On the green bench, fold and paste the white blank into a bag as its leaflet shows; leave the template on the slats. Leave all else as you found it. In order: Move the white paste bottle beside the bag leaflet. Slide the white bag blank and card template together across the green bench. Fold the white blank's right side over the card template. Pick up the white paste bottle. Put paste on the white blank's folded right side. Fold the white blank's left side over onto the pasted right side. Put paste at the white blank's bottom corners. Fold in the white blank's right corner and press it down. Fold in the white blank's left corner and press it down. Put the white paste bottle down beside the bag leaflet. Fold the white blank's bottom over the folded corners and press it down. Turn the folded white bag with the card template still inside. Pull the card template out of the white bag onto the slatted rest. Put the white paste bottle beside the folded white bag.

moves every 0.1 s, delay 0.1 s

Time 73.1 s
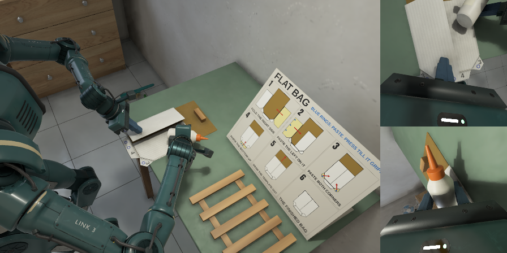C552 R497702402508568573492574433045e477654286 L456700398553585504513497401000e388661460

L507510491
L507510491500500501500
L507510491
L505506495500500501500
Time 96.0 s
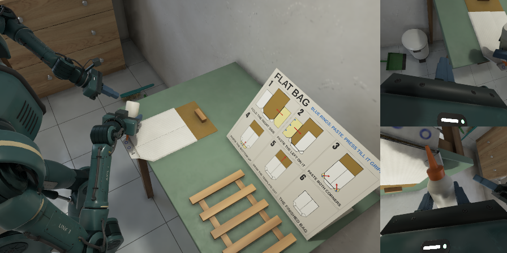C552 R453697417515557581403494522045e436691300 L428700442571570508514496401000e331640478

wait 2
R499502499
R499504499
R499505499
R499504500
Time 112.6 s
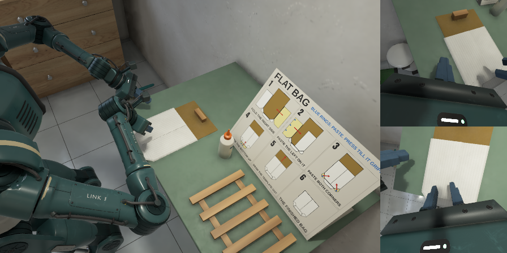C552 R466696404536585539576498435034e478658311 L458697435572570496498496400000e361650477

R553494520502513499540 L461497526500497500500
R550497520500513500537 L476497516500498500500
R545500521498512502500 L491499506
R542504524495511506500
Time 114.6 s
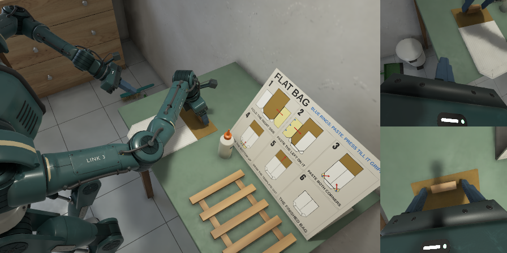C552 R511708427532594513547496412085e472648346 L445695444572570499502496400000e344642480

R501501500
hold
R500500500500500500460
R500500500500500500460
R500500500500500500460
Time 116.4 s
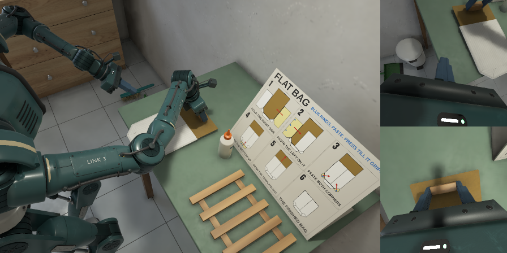C552 R511706426535592514545496411059e473648344 L445696444572570499502496400000e344642480

R502494484500516499500
R502496481500518500500
R501497480500519500500
R500498480500519500500
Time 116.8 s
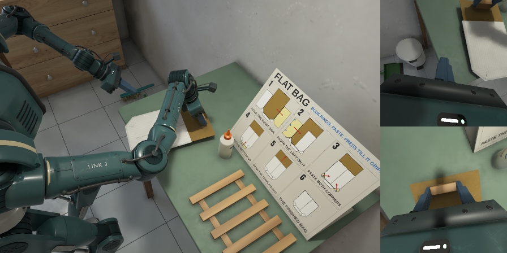C552 R513703419539592506522497403059e475649340 L445696444572570499502496400000e344642480

R498499480500520500500
R496500480499520500500
R495500480499519501500
R495500480500519501500
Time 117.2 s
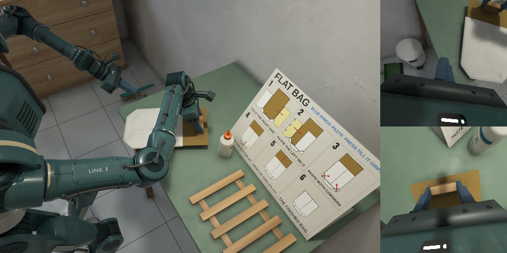C552 R512703410540592494493496400059e476651336 L445696444572570499502496400000e344642480

R494500480500519500500
R492500481500519500500
R490500481499519501500
R489501482499519501500
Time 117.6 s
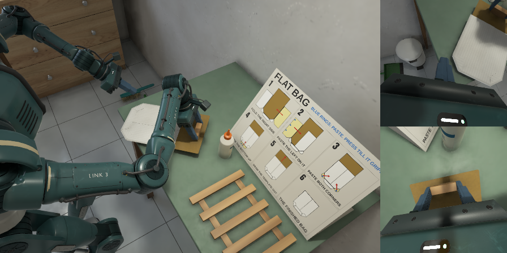C552 R509703402537592484465497406059e476653333 L445696444572570499502496400000e344642480

R487500482500519500500
R485500482500519500500
R484500482500520501500
R483500483500520501500
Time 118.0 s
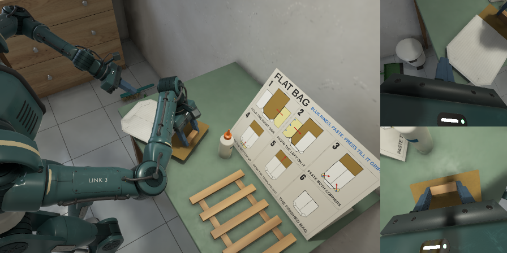C552 R504703394530592474440497420059e475657330 L445696444572570499502496400000e344642480

R482501485500519500500e500503495
R482501486499518500500e504497494
R482500487499518501500e505495494
R483501489500517501500e505494494
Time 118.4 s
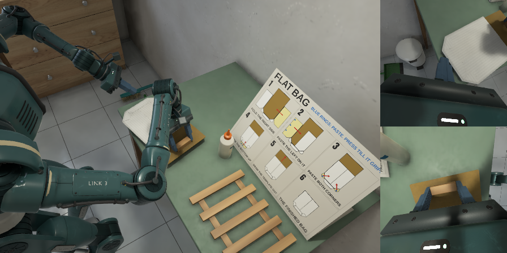C552 R496703387522591466420497440059e475658328 L445696444572570499502496400000e344642480

R487503492500512501500e505494495
R492506496500506501500e503497496 L503501499500501500500
R497505498e501499498 L516502491500508500500
L527504485500514500500
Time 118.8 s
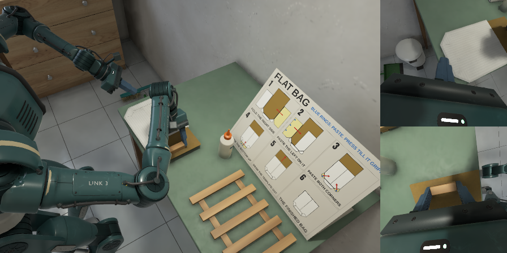C552 R492705384516592463412496452059e477657326 L446696443572570497500497400000e344642480

R500500500 L523512487500512500500
L512521494500507500500
L504520498
L501513500
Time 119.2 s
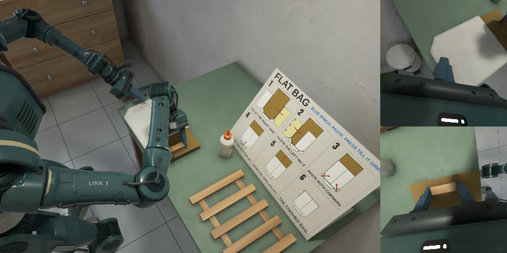C552 R492705384516592463412496452059e477656326 L454702439570570487485497401000e353645479

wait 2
L499500500
hold
L500500500
hold
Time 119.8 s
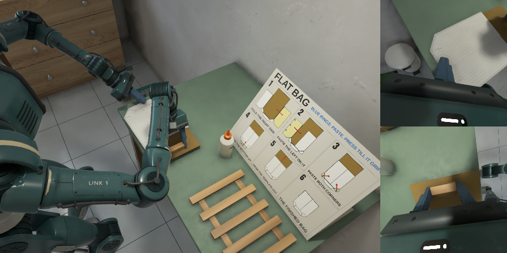C552 R492705384516592463412496452059e477656326 L454704439570570487485497401000e353646479

hold
L500501500
L500502500
R500500500501500500500
L500503500
L500502500
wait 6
R502500497
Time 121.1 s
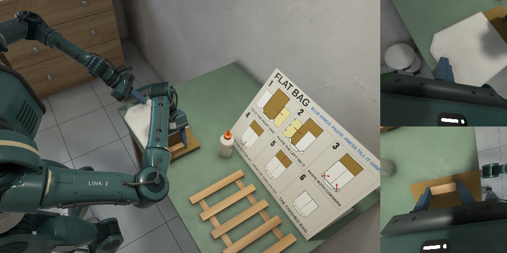C552 R492705384516592463412496452059e477657326 L454704439571569487485497401000e353647478

R506501493e505495492
R511500485e510489484
R514498479e512485479
R516498476e513482477 L500502500500500501500
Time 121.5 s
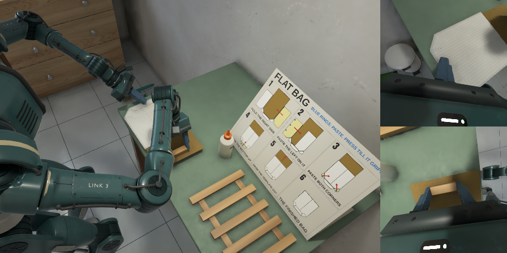C552 R496705378516592464412496452059e480653319 L454704439571569487485497401000e353647478

R516499475e513479476
R516499475e512477476
R516499475e508482477
R516499475 L499501500
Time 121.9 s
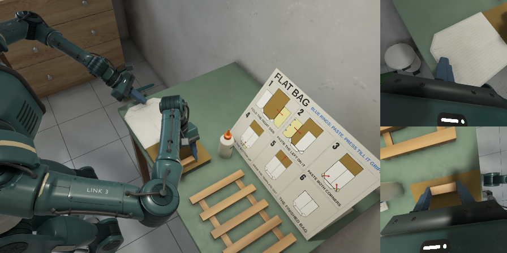C552 R501704368516592464412496452059e484646312 L454704439570570487485496401000e353647479

R516499474
R516498473 L499502500
R516498473 L500502500
R516498474
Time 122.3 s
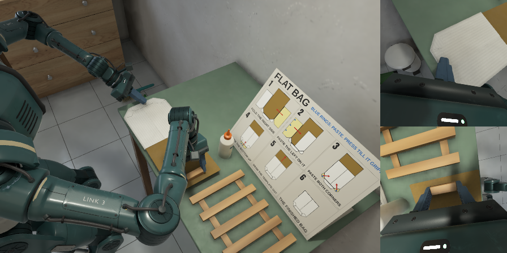C552 R508704357516592464412496452059e485643301 L454704439570570487485497401000e353646478

R517499475
R517499475 L500501500
R517499475
R517498474
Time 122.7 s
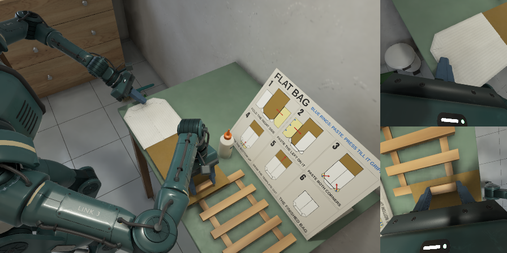C552 R515703346516592464412496452059e484641292 L454704439570570487485496401000e353646479

R517498473
R517498470
R518498467
R521499463501501500500
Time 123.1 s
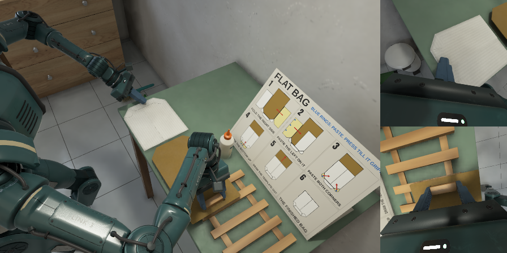C552 R522703334516592464412496452059e482638283 L454704439570570487485496401000e353646479

R524500462502501501500
R524500462502500501500
R523500462
R523500462501500500500
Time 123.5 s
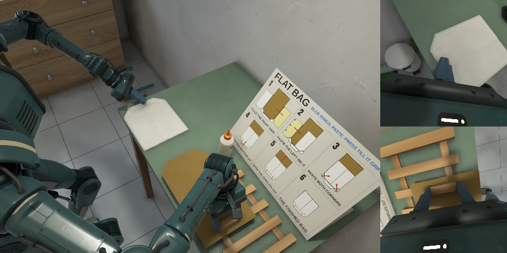C552 R533703316515593466412496453059e478635272 L454704439570570487485496401000e353646479

R524500463501500501500
R525501464502500501500
R527502467
R530502478
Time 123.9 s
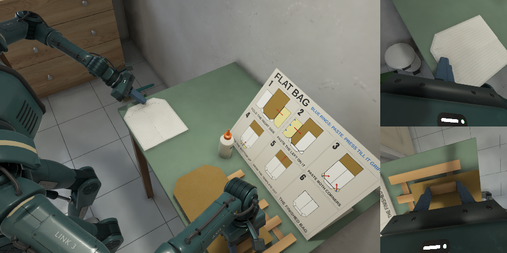C552 R544703300513594468412496453059e476634268 L454704439570570487485496401000e353646479

R532502491
R528504501500500500500
R521507504
R512507504
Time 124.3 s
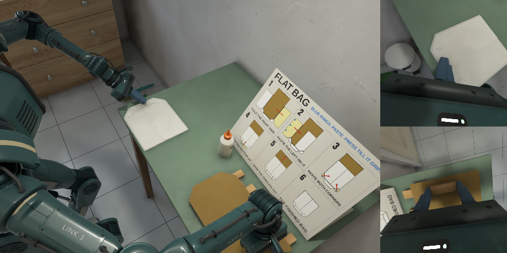C552 R554705298513594468412496453059e480635275 L454704439570570487485496401000e353646479

R504506502
hold
L501502500
hold
L500501500
hold
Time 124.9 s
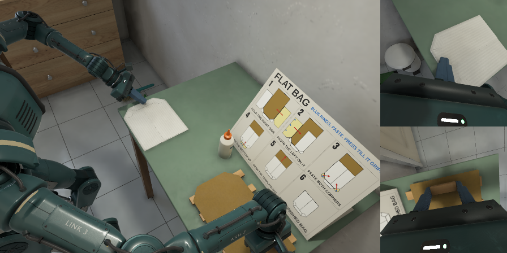C552 R557706298513594468412496453059e481636279 L454704439570570487485496401000e353646478

hold
R501501500
hold
hold
hold
R500500500
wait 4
R500500500500500500526
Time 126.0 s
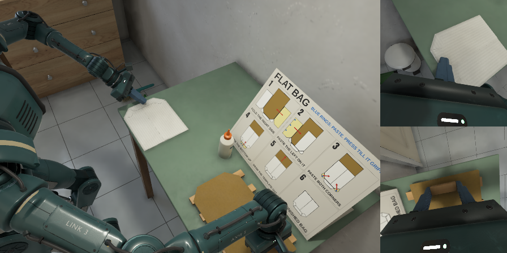C552 R557706298513594468412496453059e481636279 L454704439570570487485496401000e353646479

hold
hold
hold
hold
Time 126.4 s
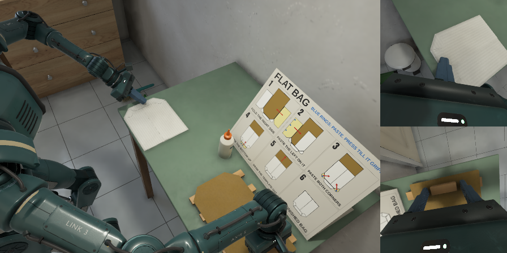C552 R557706298513594468412496453081e481636279 L454704439570570487485496401000e353646479

hold
R500493501
R498480502
R497470504500499499500
